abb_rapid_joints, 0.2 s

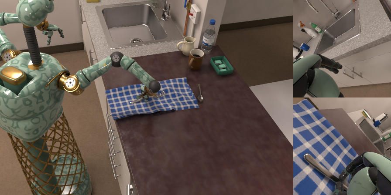R joints 123 29 -73 79 -105 96 36, 295 -442 8, 0 -1 -100, 71 71 -1, 0, tips 14 29 91, 16 45 92, 6 37 53. L joints 142 63 67 131 92 73 -122, 359 170 102, 0 0 -100, -99 17 0, 81, tips 13 11 103, 18 -89 104, 3 -89 105. Torso joints 682. Camera -709 -927 1173, 63 30 -72, 48 -88 5
T_ROB_R: MoveAbsJ [122.9,29.0,-73.1,79.1,-105.0,95.8,35.7], vmax, fine, tool0;
T_ROB_R: g_MoveTo 0.0;
T_ROB_R: Set_thumb [13.9,29.0,90.8];
T_ROB_R: Set_index [15.6,45.3,92.0];
T_ROB_R: Set_middle [5.6,37.4,53.1];
T_ROB_L: MoveAbsJ [141.7,63.3,67.2,130.6,91.5,73.1,-122.4], vmax, fine, tool0;
T_ROB_L: g_MoveTo 80.6;
T_ROB_L: Set_thumb [12.7,10.5,103.2];
T_ROB_L: Set_index [18.0,-89.1,104.2];
T_ROB_L: Set_middle [3.3,-89.2,105.4];
Set_torso [682.1];

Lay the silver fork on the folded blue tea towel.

T_ROB_R: g_MoveTo 4.3;
T_ROB_R: Set_thumb [13.9,25.0,90.8];
T_ROB_R: Set_index [14.6,49.2,92.0];
T_ROB_R: Set_middle [5.6,37.4,54.6];
T_ROB_L: Set_thumb [12.8,10.7,102.8];
T_ROB_L: Set_index [18.0,-89.0,103.8];
T_ROB_L: Set_middle [3.3,-89.4,105.3];
